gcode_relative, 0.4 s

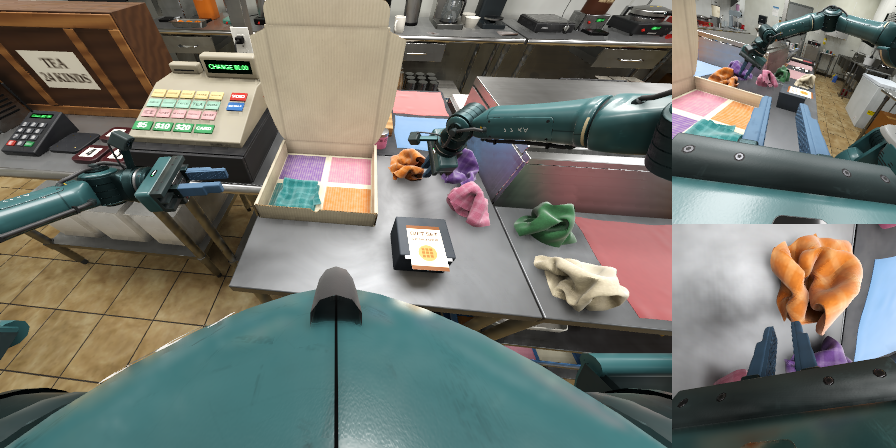R 649 -273 64, 40 1 -91, 91 4 40, 19. L 441 230 204, 8 -100 0, -100 -8 0, 30. Base. Head 0 52. Camera 104 0 496, 62 0 -79, 0 -100 0

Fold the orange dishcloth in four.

T1 G91 G1 X3.0 Y-1.6 Z-19.6 A0.0 B0.0 C0.0 S16.1
